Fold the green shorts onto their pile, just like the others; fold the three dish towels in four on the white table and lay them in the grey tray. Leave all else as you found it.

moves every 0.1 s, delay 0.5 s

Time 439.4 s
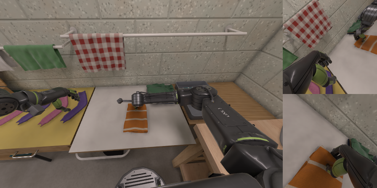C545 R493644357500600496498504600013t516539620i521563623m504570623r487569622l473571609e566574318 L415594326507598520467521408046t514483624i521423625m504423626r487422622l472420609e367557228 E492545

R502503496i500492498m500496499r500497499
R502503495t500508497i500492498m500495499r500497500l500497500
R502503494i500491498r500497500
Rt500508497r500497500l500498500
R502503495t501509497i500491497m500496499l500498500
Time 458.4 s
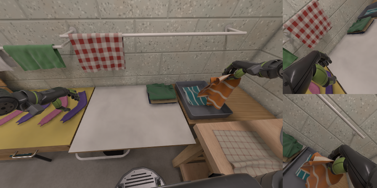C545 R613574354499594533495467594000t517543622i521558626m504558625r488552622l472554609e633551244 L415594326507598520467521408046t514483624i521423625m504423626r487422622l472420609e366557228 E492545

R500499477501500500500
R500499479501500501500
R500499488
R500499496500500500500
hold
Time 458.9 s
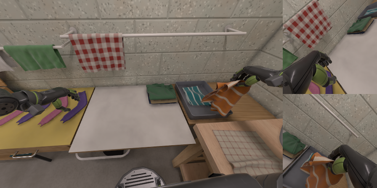C545 R612572338498593536495464593000t517543622i521558626m504558625r488552622l472554609e632552228 L415594326507598520467521408046t514483624i521423625m504423626r487422622l472420609e366557228 E492545

hold
hold
hold
R500500500
hold
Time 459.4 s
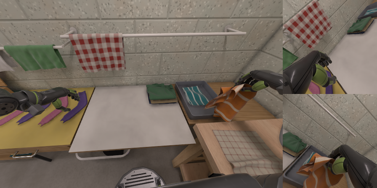C545 R613572331498593538495462592000t517543622i521558626m504558625r488552622l472554609e630553219 L415594326507598520467521408046t514483624i521423625m504423626r487422622l472420609e366557229 E492545

hold
hold
hold
hold
hold
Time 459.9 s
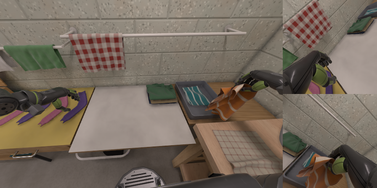C545 R613572331498593538495462593000t517543622i521558626m504558625r488552622l472554609e630553219 L415594326507598520467521408046t514483624i521423625m504423626r487422622l472420609e366557228 E492545

hold
hold
hold
hold
hold
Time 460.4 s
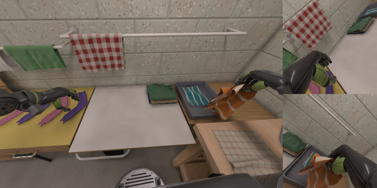C545 R613572331498593537495462593000t517543622i521558626m504558625r488552622l472554609e630553219 L415594326507598520467521408046t514483624i521423625m504423626r487422622l472420609e366557228 E492545

hold
hold
hold
hold
hold
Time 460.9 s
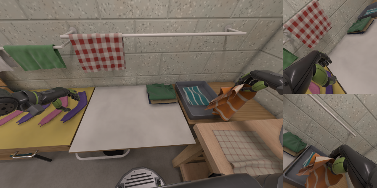C545 R613572331498593538495462593000t517543622i521558626m504558625r488552622l472554609e630553219 L415594326507598520467521408046t514483624i521423625m504423626r487422622l472420609e366557228 E492545

hold
hold
hold
hold
hold
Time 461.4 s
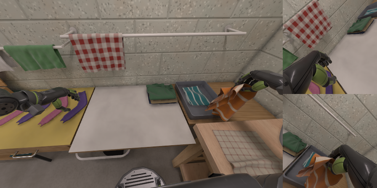C545 R613572331498593538495462593000t517543622i521558626m504558625r488552622l472554609e630553219 L415594326507598520467521408046t514483624i521423625m504423626r487422622l472420609e366557228 E492545

hold
hold
hold
hold
hold
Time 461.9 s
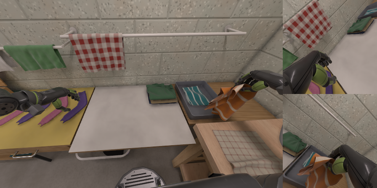C545 R613572331498593538495462593000t517543622i521558626m504558625r488552622l472554609e630553219 L415594326507598520467521408046t514483624i521423625m504423626r487422622l472420609e366557228 E492545

hold
hold
hold
hold
hold
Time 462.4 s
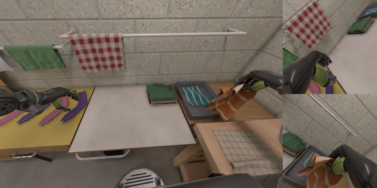C545 R613572331498593538495462593000t517543622i521558626m504558625r488552622l472554609e630553219 L415594326507598520467521408046t514483624i521423625m504423626r487422622l472420609e366557228 E492545

hold
hold
hold
hold
hold
